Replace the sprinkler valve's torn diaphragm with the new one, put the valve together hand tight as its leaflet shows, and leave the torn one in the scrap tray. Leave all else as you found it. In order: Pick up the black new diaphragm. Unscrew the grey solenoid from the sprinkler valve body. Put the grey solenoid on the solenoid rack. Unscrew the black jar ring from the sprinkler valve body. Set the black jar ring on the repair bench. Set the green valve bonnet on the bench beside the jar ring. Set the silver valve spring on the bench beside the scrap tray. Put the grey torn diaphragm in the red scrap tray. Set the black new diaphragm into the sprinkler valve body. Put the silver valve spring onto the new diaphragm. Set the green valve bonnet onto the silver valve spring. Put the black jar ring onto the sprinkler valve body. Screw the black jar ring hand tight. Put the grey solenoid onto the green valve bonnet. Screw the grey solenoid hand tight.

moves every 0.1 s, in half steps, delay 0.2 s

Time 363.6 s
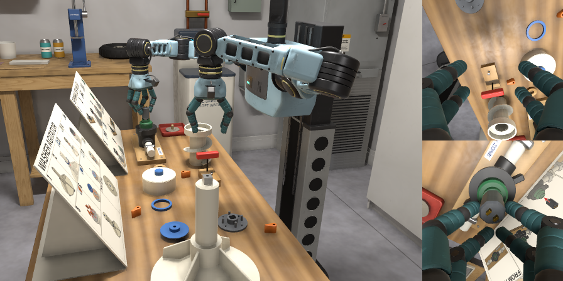C522 R441608587500600500436500423023t519481631i519520630m481508630r481497630e472562657 L504590492500600500400500497059t519538631i519462631m481462631r481538631e572547461

R501498502500502500500t500525487m500467476r500531475
R502498503500516500500t500525488
R506498506500532500500
R507498507500542500500
R507498507500546500500
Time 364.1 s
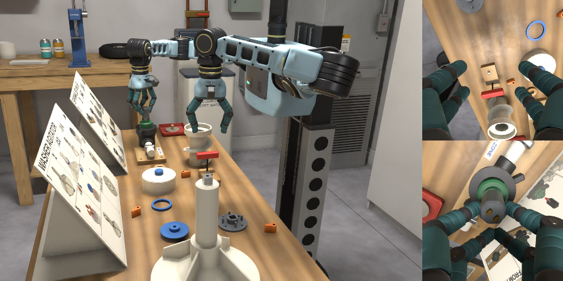C522 R441608588500600500433500426021t519482630i519519630m481507629r481498629e472563658 L504590492500600500400500497059t519538631i519462631m481462631r481538631e572547461

R507498507500548500500t500521490i500467482m500472481r500527480
R509498506500548500500t500515494i500475489m500479488r500520487
R509498506500548500500t500511497i500482493m500486493r500514492
R509498506500548500500
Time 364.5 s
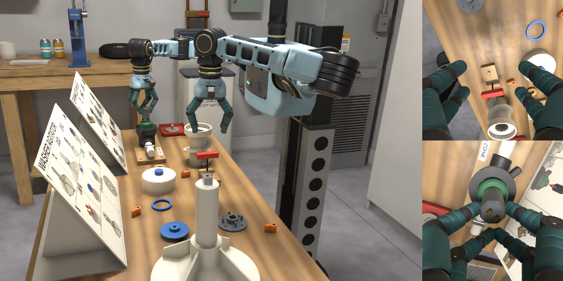C522 R442608589500600500416500446021t519482630i519519630m481507629r481497629e473563659 L504590492500600500400500497059t519538631i519462631m481462631r481538631e572547461

R508498504500548500500m500485493
R509498503500546500500t500512496
R509498503500546500500
R509498503498546501500
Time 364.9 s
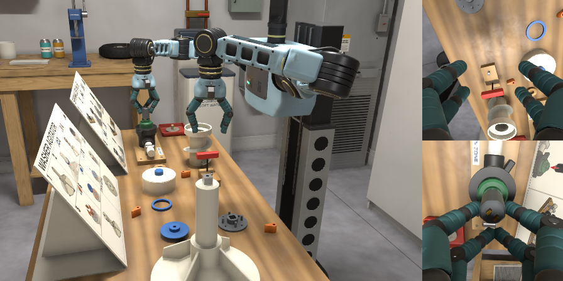C522 R443608589500600501404500472022t519481631i519519630m481508630r481497629e473563660 L504590492500600500400500497059t519538631i519462631m481462631r481538631e572547461

R509498503498548501500
R508498502498548501500
R510498501500548500500
R510498501500546500500
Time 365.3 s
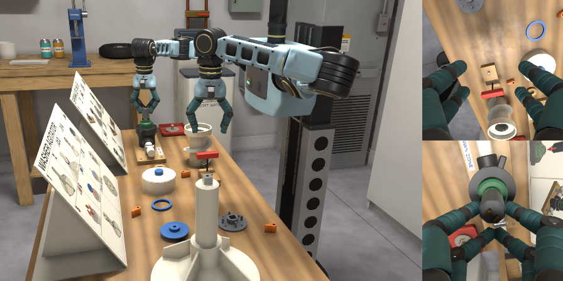C522 R445608589499600500400499500022t519481631i519519630m481508630r481497629e473563660 L504590492500600500400500497059t519538631i519462631m481462631r481538631e572547461

R510498501500546500500
R509498499500546500500e501494502
R509498499500548500500
R509498499498548501500
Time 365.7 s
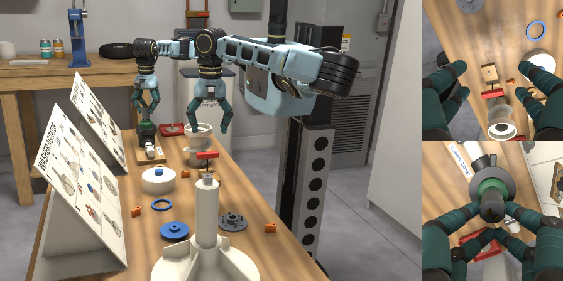C522 R446608589500600501404500527022t519481631i519519630m481508630r481497629e473563660 L503590492500600500400500497059t519538631i519462631m481462631r481538631e572547461

R509498499498548501500
R508498497500546500500
R508498497500546500500
R508498497500546500500
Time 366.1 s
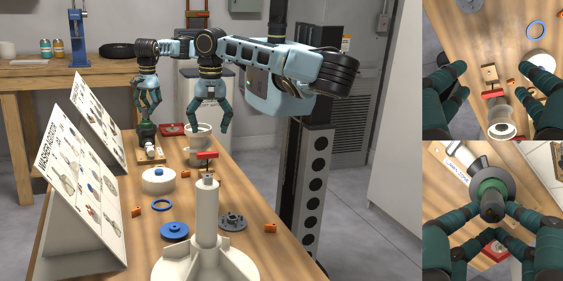C522 R447608589500600500415500553022t519481631i519519630m481508630r481497629e473562661 L504590492500600500400500497059t519538631i519462631m481462631r481538631e572547461

R508498497498548501500
R507498496500548500500
R505498497500548500500
R505498497500546500500
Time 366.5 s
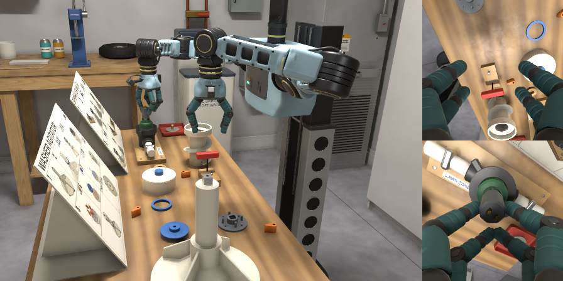C522 R448608588500600500430500571022t519481631i519519630m481508630r481497629e473562660 L504590492500600500400500497059t519538631i519462631m481462631r481538631e572547461

R504498495498546501500
R504498495498548501500t500514495i500480492m500483491r500516491
R504500495498548501500t500516494i500476490m500479489r500520488
R504500495500548500500t500519492i500472487m500476485r500523485
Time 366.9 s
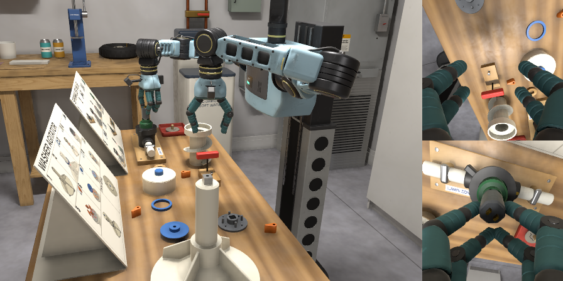C522 R449608587500600500455500590022t519481631i519519630m481508630r481497629e473563659 L504590492500600500400500497059t519538631i519462631m481462631r481538631e572547461

R504500495500546500500t500522490i500469484m500473482r500526481
R501498494500546500500t500524489i500466481m500470479r500529478
R501498494500546500500t500518493i500474488m500478487r500522486
R501498494500548500500t500511496i500482493m500486493r500514492
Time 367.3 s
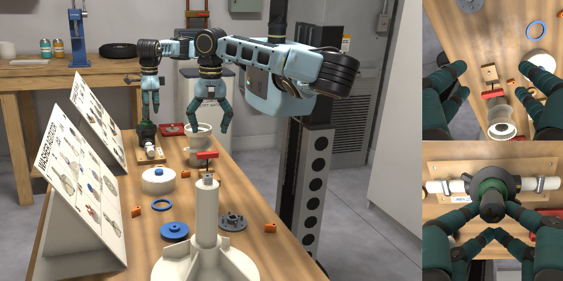C522 R450608586500600500482500598021t518481630i519519630m481507629r481497629e473563658 L504590492500600500400500497059t519538631i519462631m481462631r481538631e572547461

R499500496500548500500t500514495i500478491m500482490r500518489e499492491
R499500496500548500500t500517493i500474488m500478487r500521486
R499500496498546501500t500520492i500471485m500475484r500525483
R499498496498544501500t501522490i500467482m500472481r500528480
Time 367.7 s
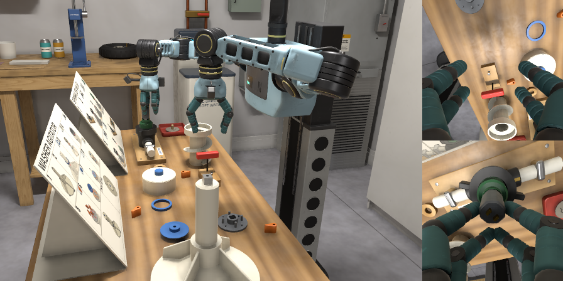C522 R450608585500600500507500600022t518481630i519519630m481507629r481497629e472562657 L504590492500600500400500497059t519538631i519462631m481462631r481538631e572548461

R499498498500530500500t501525489i500464480m500469478r500530477
R500498500500516500500t501526488i499463478m500467476r500532475
hold
Rm500468476
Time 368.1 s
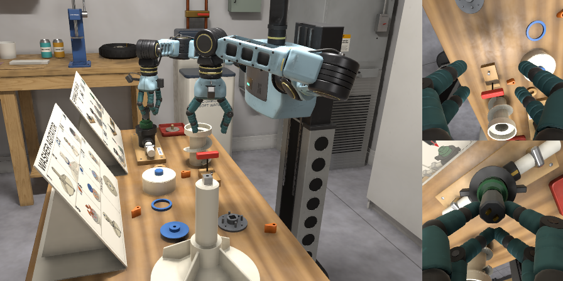C522 R450608583500600500532500595021t519481630i519518630m481507629r481497629e472562656 L504590492500600500400500497059t519538631i519462631m481462631r481538631e572548461

hold
hold
R499498503500508500500
R497498499500524500500
R498498497500538500500
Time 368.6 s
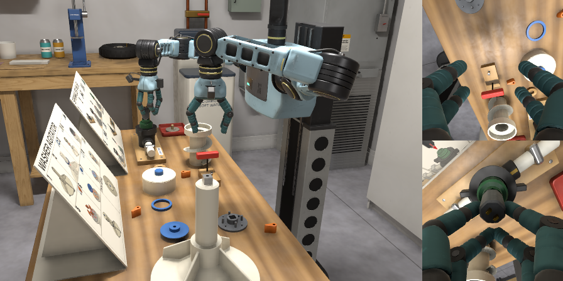C522 R450608583500600500534500594021t519482630i519519630m481507629r481497629e472562656 L504590492500600500400500497059t519538631i519462631m481462631r481538631e572548461

R498498497499546503500
R496500498499548503500
R496498498498548501500
R496498498500548500500
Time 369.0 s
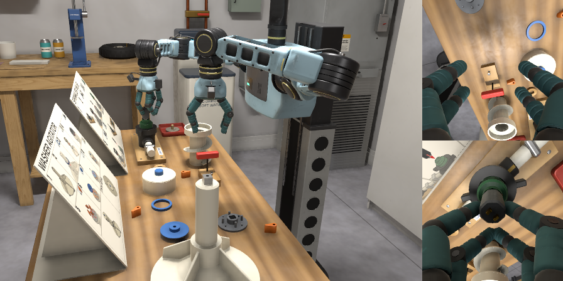C522 R449608582500600500553500585021t519481630i519518630m481507629r481497629e472561655 L504590492500600500400500497059t519538631i519462631m481462631r481538631e572548461

R495500496500548500500
R493500497500548500500
R494500499500548500500
R494498499500548500500
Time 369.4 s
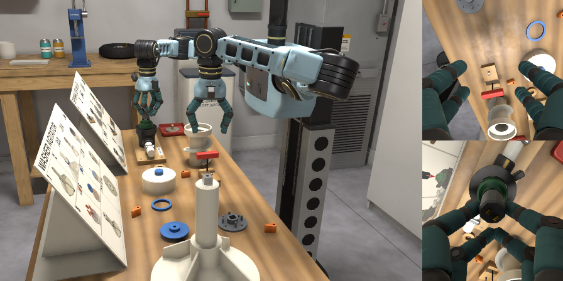C522 R448608581500600500575500567021t519482630i519519630m481507629r481497629e472561653 L504590492500600500400500497059t519538631i519462631m481462631r481538631e572548461

R494498499500548500500
R493498500498548501500
R494498502498548501500
R492498503500548500500
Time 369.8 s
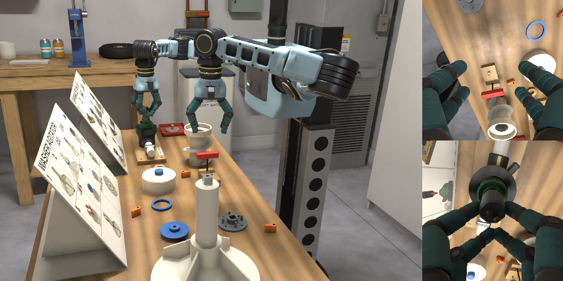C522 R448608581500600500589500546021t519482630i519519630m481507629r481497629e472561653 L504590492500600500400500497059t519538631i519462631m481462631r481538631e572548461

R492500503500548500500
R492500503501548502500
R493500504501548502500
R493500504500548500500
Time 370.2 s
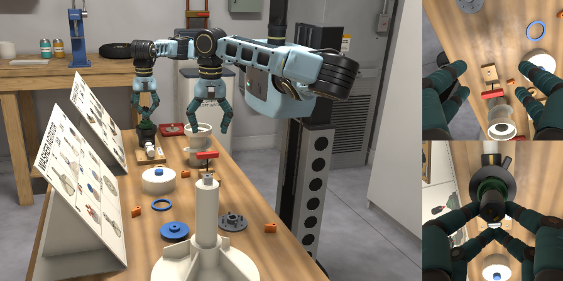C522 R446608580500600500599500516021t519482630i519519630m481507629r481497629e471561652 L504590492500600500400500497059t519538631i519462631m481462631r481538631e572548461

R493498504500548500500
R494498506500548500500
R494498506498548501500
R494498506498548501500
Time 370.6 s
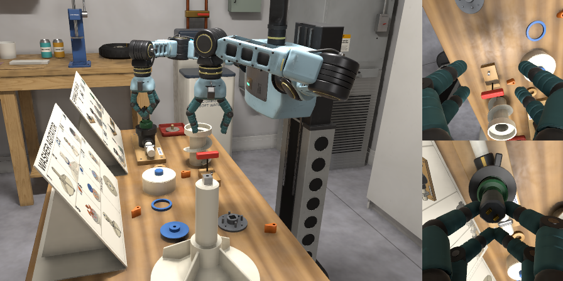C522 R445608580500600500599500487021t519482630i519519630m481507629r481497629e471561651 L504590492500600500400500497059t519538631i519462631m481462631r481538631e572548461

R496498508500548500500
R496498508500548500500
R496498508500548500500
R496500508500548500500
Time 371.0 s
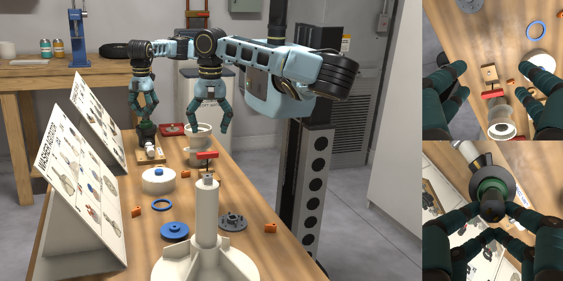C522 R443608580500600500592500460021t519482630i519519630m481507629r481497629e471561651 L503590492500600500400500497059t519538631i519462631m481462631r481538631e572548461

R497500509500548500500
R497500509500548500500
R498498511500548500500
R499498510500548500500
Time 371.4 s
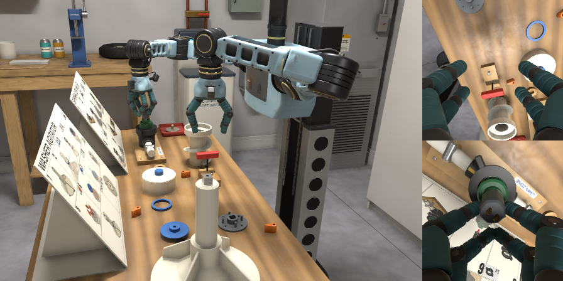C522 R442608581500600500577500436021t519482630i519519630m481507629r481497629e471561652 L504590492500600500400500497059t519538631i519462631m481462631r481538631e572548461

R499498510500548500500
R499498510500548500500
R501498512500548500500
R501498512500548500500
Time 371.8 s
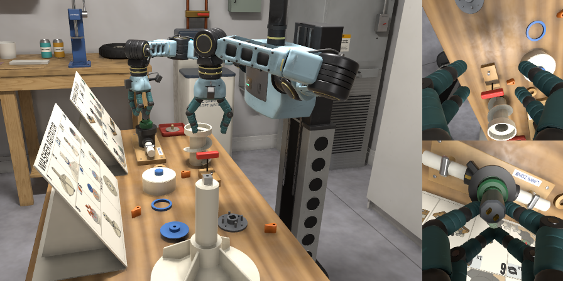C522 R441608582500600500555500417021t519482630i519519630m481507629r481497629e471561652 L503590492500600500400500497059t519538631i519462631m481462631r481538631e572548461

R501500512500546500500
R502500511500546500500
R502498511500546500500
R504498509500538500500
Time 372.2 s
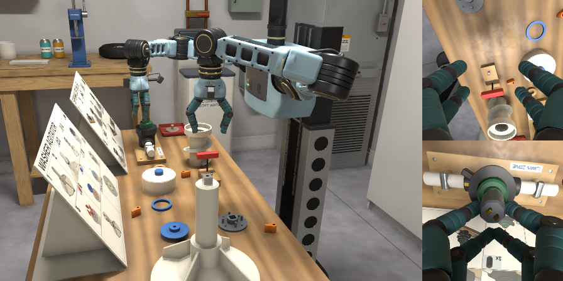C522 R440608583500600500530500405021t519482630i519519630m481507629r481497629e472561653 L503590492500600500400500497059t519538631i519462631m481462631r481538631e572548461

hold
R505498504500510500500t500525488i500462477
hold
hold
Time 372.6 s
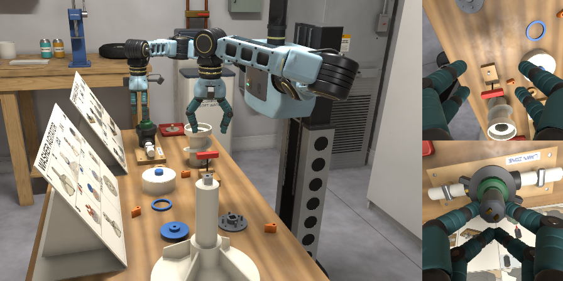C522 R440608584499600500510500401021t519482630i519519630m481507629r481497629e472561654 L503590492500600500400500497059t519538631i519462631m481462631r481538631e572548461

hold
R502498503500500500500
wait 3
R502500503500500500500
hold
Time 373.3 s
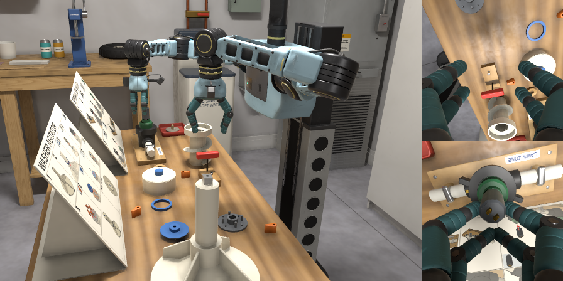C522 R440608584499600500508500400020t519482630i519519630m481507629r481497629e472561654 L504590492500600500400500497059t519538631i519462631m481462631r481538631e572548461

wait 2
Rt500522490i500465480m500470479r500529478
Rt500510496i500483493m500485492r500514492
Rt500499500i500501500m500501500r500499500
Rt500497500i500503500m500503500r500497500
R501498502t500496500i500504500m500504500r500496500
Rt500490500i500510500m500515500r500482500
Ri500510500m500516501r500480501
Rt500497500i500505500
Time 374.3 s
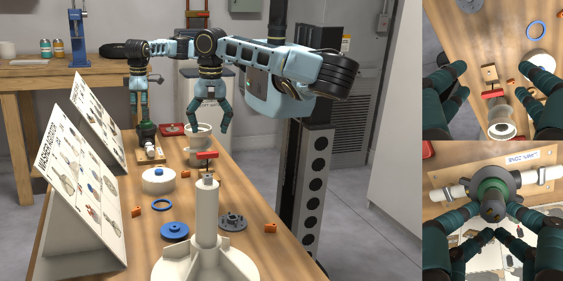C522 R440608584499600500508500400027t519479630i519522630m481510630r481494630e472561654 L504590492500600500400500497059t519538631i519462631m481462631r481538631e572548461

Rt500501501i500499501m500507501r500491501
R503500501500486500500m500504501
R505500497500468500500r500498500
R507500493500442500500i500499500
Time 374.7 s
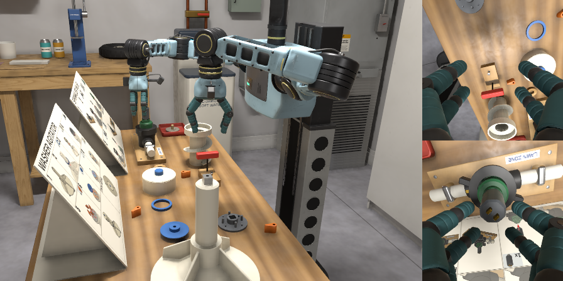C522 R440608584499600500509501400041t519472631i519529631m481525631r481475631e472561654 L504590492500600500400500497059t519538631i519462631m481462631r481538631e572548461

R508498490500420500500r500499500
R509498489500406500500
R511500488500400500500
R514500488500398500500
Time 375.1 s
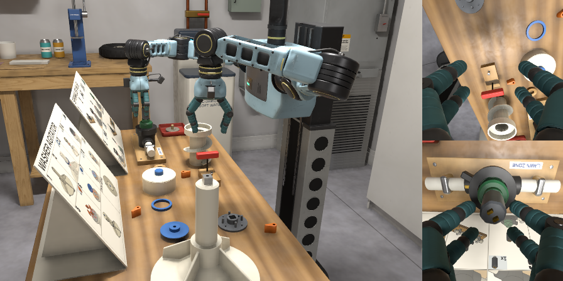C522 R441608583499600500536501407038t519473631i519527631m481527631r481474631e472561653 L504590492500600500400500497059t519538631i519462631m481462631r481538631e572548461

R515500490500396500500
R517498493500396500500
R517498496500396500500
R519498499500396500500
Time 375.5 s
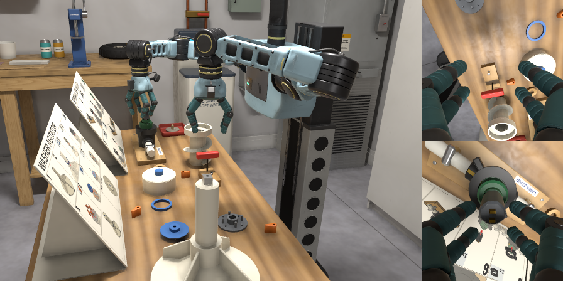C522 R443608581499600500582501443038t519473631i519527631m481527631r481473631e471562651 L504590492500600500400500497059t519538631i519462631m481462631r481538631e572548461

R518498502500396500500
R519500504500396500500
R518500505500398500500
R517500508502398499500
